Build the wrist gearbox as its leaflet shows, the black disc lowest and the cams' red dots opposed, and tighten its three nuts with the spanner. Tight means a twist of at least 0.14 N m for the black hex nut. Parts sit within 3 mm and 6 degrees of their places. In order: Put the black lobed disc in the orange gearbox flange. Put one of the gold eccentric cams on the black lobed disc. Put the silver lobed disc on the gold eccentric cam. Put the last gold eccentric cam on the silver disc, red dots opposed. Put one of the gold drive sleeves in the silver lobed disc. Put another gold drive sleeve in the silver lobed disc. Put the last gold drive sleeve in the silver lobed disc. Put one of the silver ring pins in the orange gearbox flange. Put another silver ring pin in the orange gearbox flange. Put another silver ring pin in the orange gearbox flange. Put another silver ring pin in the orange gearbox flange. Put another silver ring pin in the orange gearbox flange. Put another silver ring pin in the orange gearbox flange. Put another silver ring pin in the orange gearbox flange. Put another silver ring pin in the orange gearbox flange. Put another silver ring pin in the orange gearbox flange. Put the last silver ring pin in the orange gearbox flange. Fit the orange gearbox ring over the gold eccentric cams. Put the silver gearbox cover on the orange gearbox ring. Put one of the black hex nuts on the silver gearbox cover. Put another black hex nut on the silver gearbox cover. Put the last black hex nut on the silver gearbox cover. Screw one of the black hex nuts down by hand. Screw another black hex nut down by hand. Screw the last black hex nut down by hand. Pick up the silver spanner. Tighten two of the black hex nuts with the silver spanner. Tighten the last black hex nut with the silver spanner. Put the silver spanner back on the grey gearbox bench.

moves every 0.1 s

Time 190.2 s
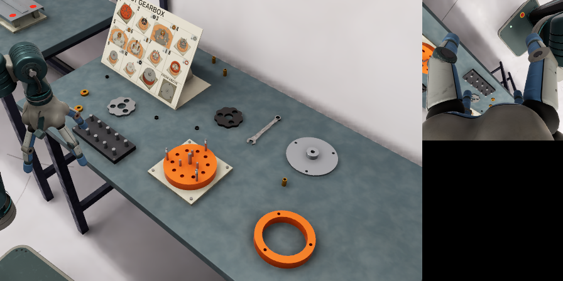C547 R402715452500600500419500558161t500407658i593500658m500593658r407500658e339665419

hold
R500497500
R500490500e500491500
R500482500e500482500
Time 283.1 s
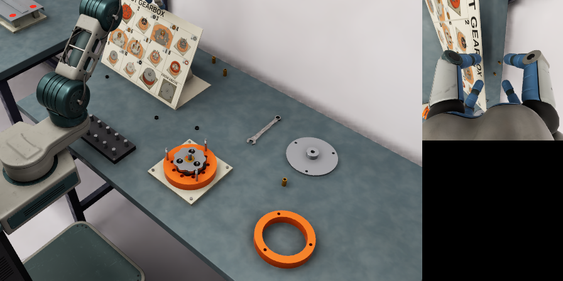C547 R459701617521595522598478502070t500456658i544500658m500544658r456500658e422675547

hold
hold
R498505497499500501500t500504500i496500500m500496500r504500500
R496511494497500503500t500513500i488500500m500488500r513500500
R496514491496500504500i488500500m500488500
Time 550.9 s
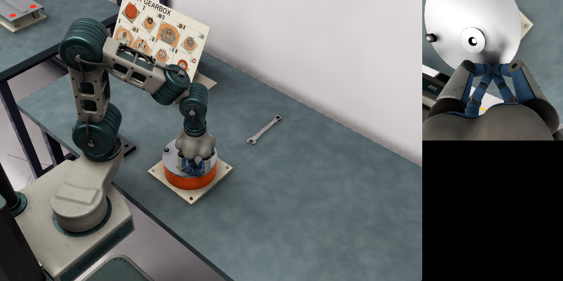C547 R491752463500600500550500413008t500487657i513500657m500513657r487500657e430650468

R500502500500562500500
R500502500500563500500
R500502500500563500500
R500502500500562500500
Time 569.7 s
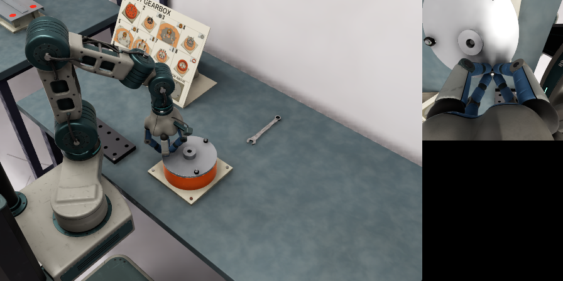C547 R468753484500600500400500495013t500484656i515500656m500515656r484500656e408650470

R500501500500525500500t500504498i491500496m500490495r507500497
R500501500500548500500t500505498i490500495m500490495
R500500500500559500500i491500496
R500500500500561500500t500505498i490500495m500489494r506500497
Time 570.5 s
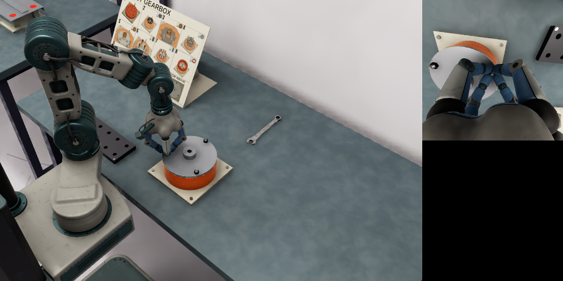C547 R468753484500600500495500600011t500485656i513500655m500514656r485500656e408650470

R501500500500561501500
R501500499500561500500i490501495m500489494r505501498
R500500499500561500500
R500500499500561500500
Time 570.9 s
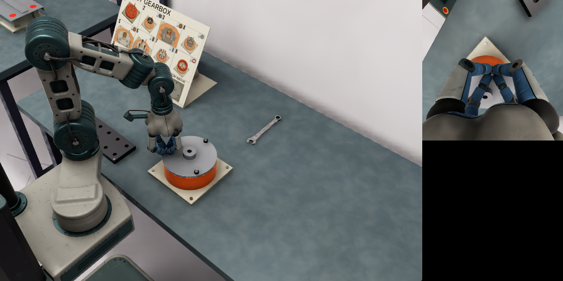C547 R468753484500600500575500567011t500485656i513500655m500514656r485500656e408650470

R500500499500561500500
R500500499500561500500i490501494m500488494r504501498
R500500499501561500500
R499500499501561500500
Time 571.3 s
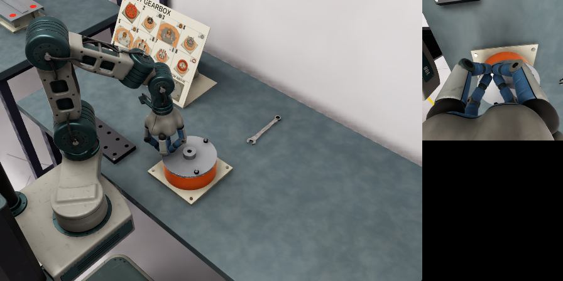C547 R469753484500600500599500484011t500485656i513500655m500514656r485500656e408650470

R499500499500561500500
R499501499500561501500i490501494r505501498
R499500499501561501500i489501494r505501498
R499500499500561500500
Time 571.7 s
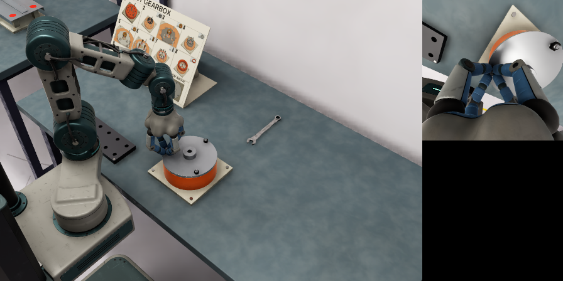C547 R469753484500600500549500413010t500485656i513500655m500514656r485500656e409650470

R499501500500561500500
R499501500500561500500
R499500500500561500500i490501494r505501498
R499500500500561500500i490501495r505501498
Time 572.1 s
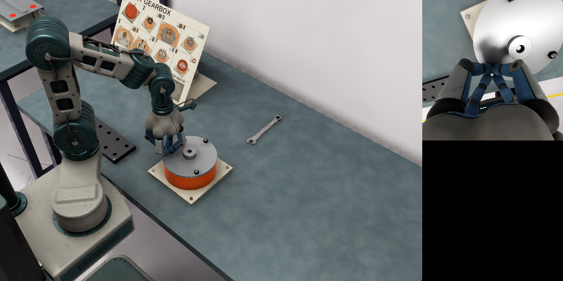C547 R469753484500600500463500407010t500485656i512500655m500514656r484500656e409650470

R499500501500561500500i490501494m500488493r505501498
R499500501500557500500t500504498i492501496m500491495r504500498
R499500501500536500500t500501499i497500498m500497498r502500499
Rt500501500i500500499m500501500r501500499
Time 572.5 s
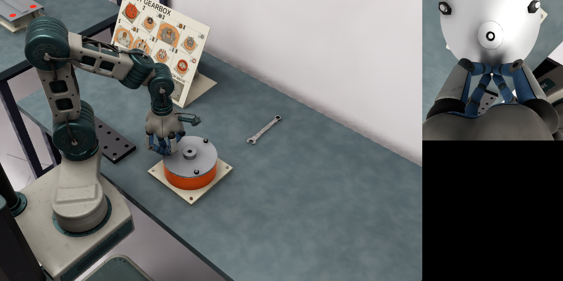C547 R468753483500600500414500449011t500484656i513500655m500514655r482500657e408650470

Rt500501500i499500500
Rt500501500
R500501501500500500500m500499500
Ri498500499r503500499
R500501500m500498500
R500500500500486500500i497500498
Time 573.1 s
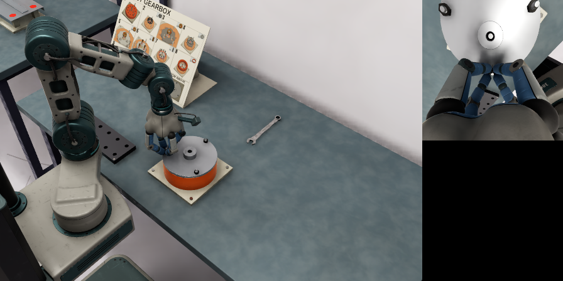C547 R468753484500600500414500449013t500484656i514500656m500515656r482500657e408650470

R500498500500463500500t500501499m500498499r504500498
R500497500500446500500m500498499r503500499
R500498500500440500500i496500498r501500500
R500500500500439500500
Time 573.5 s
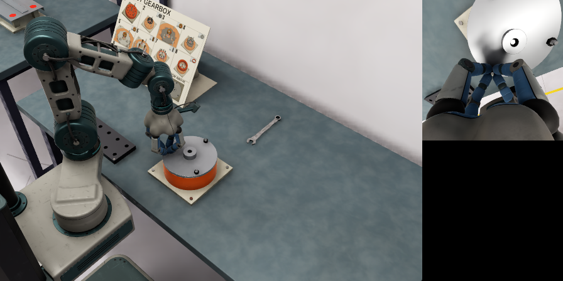C547 R468752484500600500465500406010t500485655i513500655m500514656r485500656e408650469

R500500500500439500500
R500500500500439500500i497500499
R500501500500439500500
R500501500500439501500i498500499m500500499
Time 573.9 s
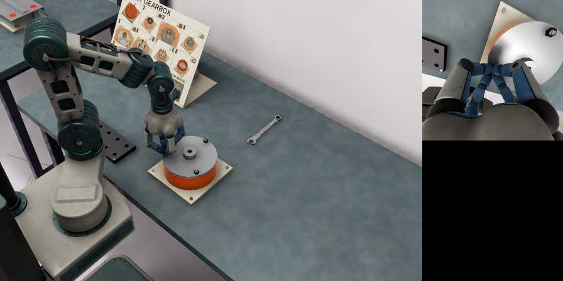C547 R468752484501600500551500414010t500485655i512500654m500514656r485500656e408650469

R499500500500439501500m500501500e501499503
R499501500500439500500m500501500
R499501500500439499500i499500500m500500501
R501501500500439500500m500499500
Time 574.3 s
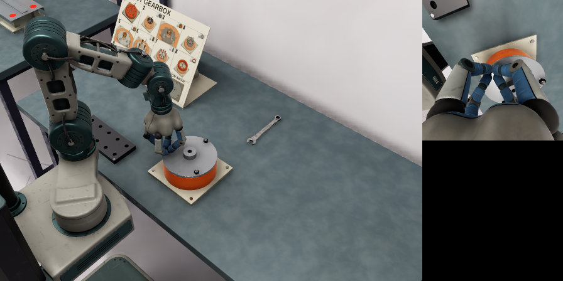C547 R468752484500600501599500486011t500485655i511500654m500515656r485500657e408650470

R500500500499439500500
R499500499499439500500
R500501499500440500500i499500500
R501501500500440500500i500500501
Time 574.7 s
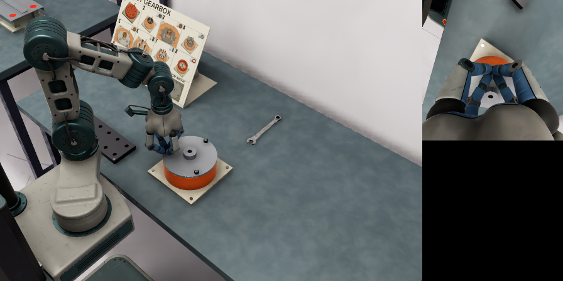C547 R468752484500600500573500569011t500485655i512500655m500515656r485500657e408650470

R500500500500439500500i500500499
R500500499500439500500i500500499
R501501500500439500500
R500501500500439499500
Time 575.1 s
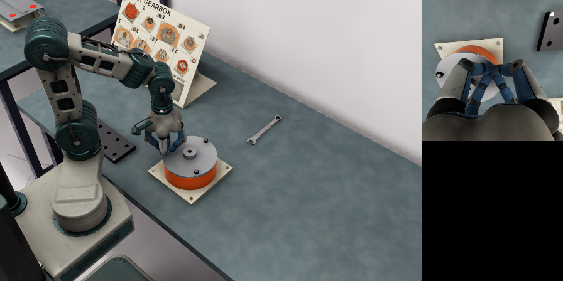C547 R468752484500600501492499600011t500485655i512500654m500514656r484500657e408650469

R500500500500439499500i500500501
R500500500499439500500
R500500500499439500500
R500500500500439500500i499500500r500500499e500499503
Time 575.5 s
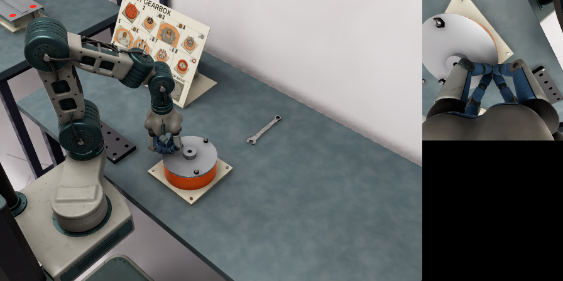C547 R468752484500600500417500556011t500485655i513500655m500514656r484500657e408650469

R500500500500439500500
R500502499500453499500
R502504500500477499500
R501504500500494500500t500495502i504500502m500498502r499500502
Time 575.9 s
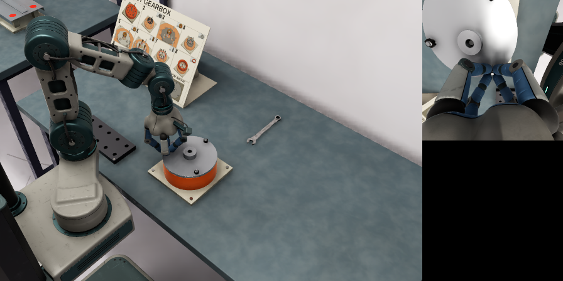C547 R468752484500600500400500495011t500485655i513500656m500515656r484500656e408650470

Rt500498501i500500501m500499500r501500500
Rt500501500i495500498m500495498r506500498
Rt500505498i491500496m500492495r508500496
Rt500506497i490500495m500491494r509500495
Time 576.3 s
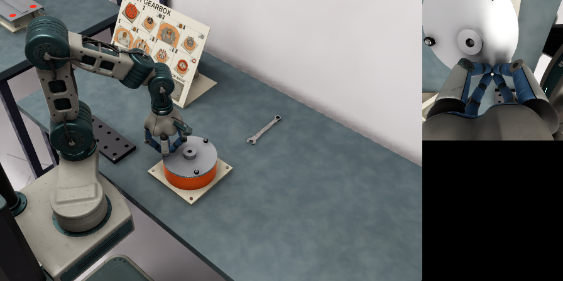C547 R468753484500600500400500494010t500485656i514500656m500513656r485500656e408650470

Ri490500495m500491495r510500495
R500501501500513500500
R500501501500537500500t500503499
R501501500500555500500
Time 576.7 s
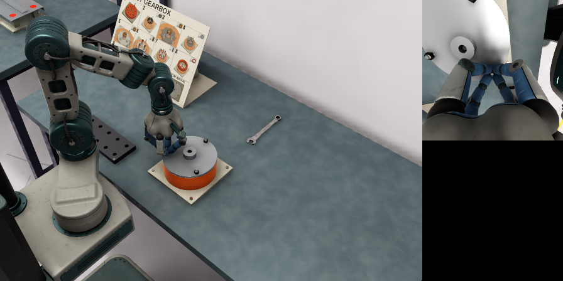C547 R468753484500600500404500527009t500485655i514500656m500513656r485500656e408650470

R501501500500561500500
R501501500500562500500
R501501500500563500500
R501501500500563500500
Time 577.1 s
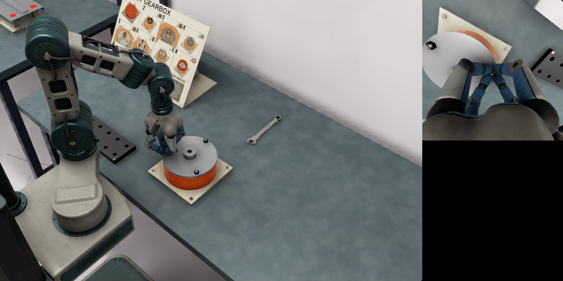C547 R468753484500600500461500592009t500485655i514500656m500513656r485500656e408650470

R501501500500562500500
R501501499500562500500i490500495r509500496
R500501499500563500500
R500501499500563500500
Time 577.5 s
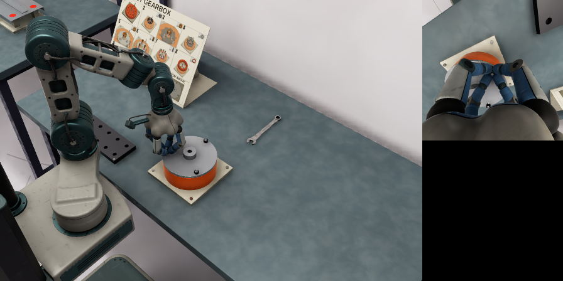C547 R468753484500600500548500588009t500485655i514500656m500513656r485500656e408650470

R500501499500562500500
R500501499500562500500
R500501499500563500500
R500501499501563500500r509500495
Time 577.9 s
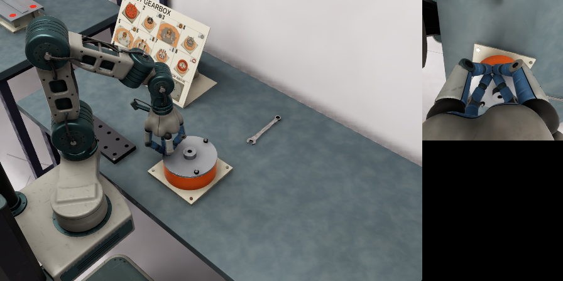C547 R468753484500600500598500518009t500485655i514500656m500513656r485500656e408650470

R499501499501562500500
R499501499500562501500
R499501499500562501500m500492496
R499501499500562500500
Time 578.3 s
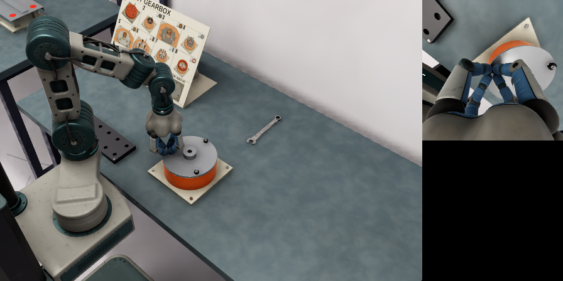C547 R469753484500600500576500435009t500485655i514500656m500513656r485500656e409650470

R499501500500562500500
R499501500500562500500
R499501500500562500500
R499501500500562500500
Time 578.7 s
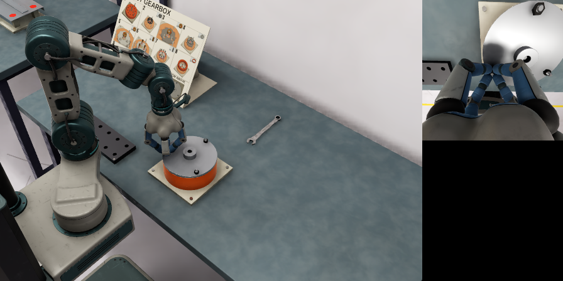C547 R468753484500600500496500400009t500485655i514500656m500513656r485500656e408650470

R499501500500561500500
R499501501500561500500
R499501501500561500500
R500501501500548500500t500502499i495500498m500496498r504500498
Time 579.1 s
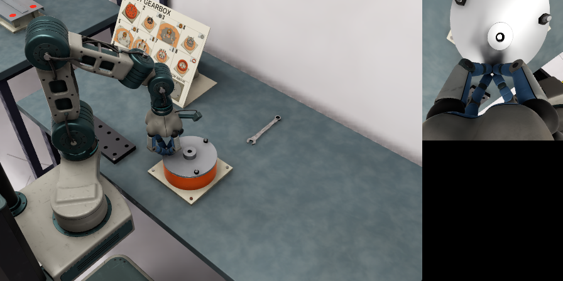C547 R468753484500600500421500439009t500485655i514500656m500513656r485500656e408650470

R500501501500524500500t500499500i499500500m500499500r499500500
R500501501501507500500i501500500m500501500
Ri500500499m500500499
Rt500501500i499500500m500499500r501500500
Ri499500500m500499500
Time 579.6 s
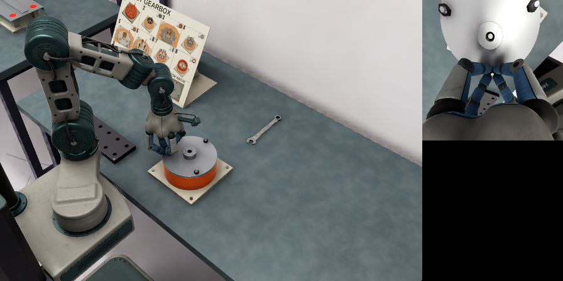C547 R468753484500600500414500450011t500484656i515500656m500514656r484500656e408650470

hold
R500501500500496500500
R500499500500476500500i498500499
R500498500500455500500m500498499r502500499
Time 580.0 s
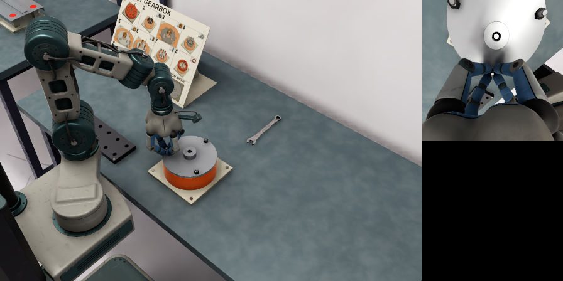C547 R468752484500600500421500438011t500485656i515500656m500514656r484500656e408650470

R500498501500445500500
R500499501500444500500t500501499i498500499
R500499500500444500500
R500500500500443500500t500501500m500498499
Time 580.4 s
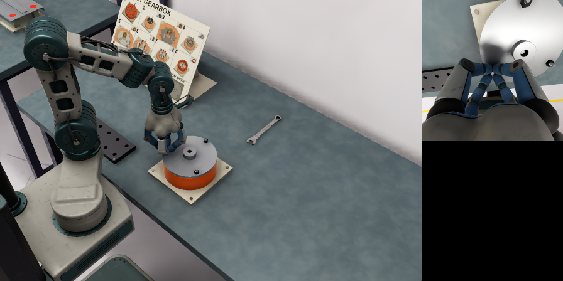C547 R468752484500600500501500400009t500486655i514500656m500513656r486500655e408650469

R500500500500443500500
R500500500500444500500
R500501500500444500500
R500501500500443500500i499500500
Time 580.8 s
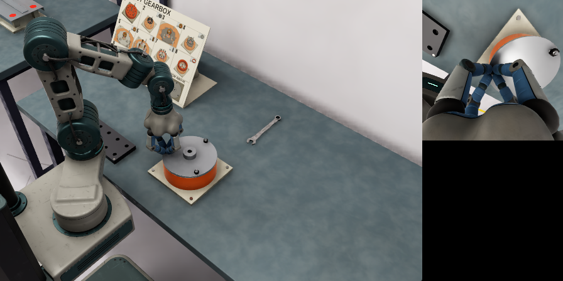C547 R468752484500600500567500426008t500486656i513500656m500513656r486500655e408650469

R500500500500443500500
R500500500500444500500m500499500e501500503
R500500500500444500500m500499500
R499500500499444500500m500501500
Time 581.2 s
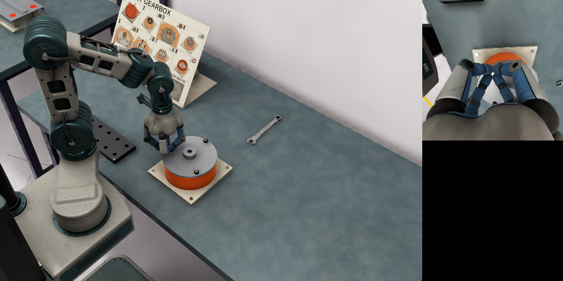C547 R468752484500600501600500510008t500486656i513500656m500513656r486500655e408650470

R501501500499443500500m500500499
R500501500500443500500i501500500
R499500499500444500500
R500500500500444500500m500500501
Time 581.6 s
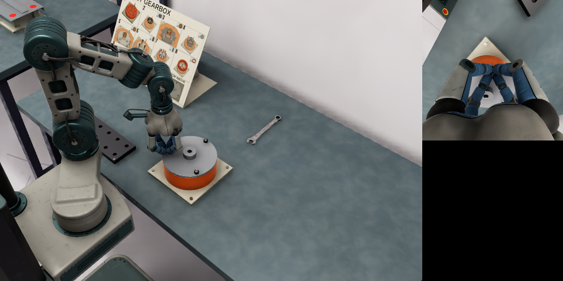C547 R468752484500600500560500580009t500486656i514500656m500514655r486500655e408650470

R501500500500443500500
R500500500500443500500
R500500500500444500500m500499500
R500500500500444500500
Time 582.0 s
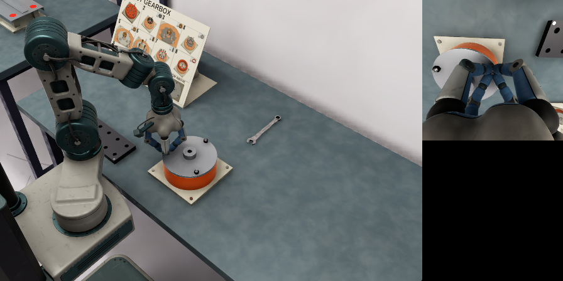C547 R468752484500600500481500598009t500486656i514500656m500514656r486500655e408650469

R500500500500444499500
R500500500500443499500
R500500500500443500500
R500501500500444500500e501499503
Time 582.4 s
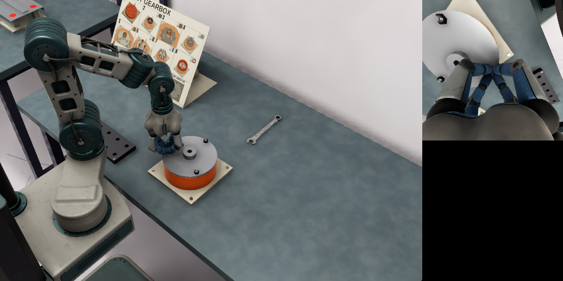C547 R468752484500600500421500561009t500486656i514500656m500513656r486500655e408650469

R500501500500444500500
R499500499500447499500
R501502500500466499500
R500504500t500496502i498500502m500503502r501500502
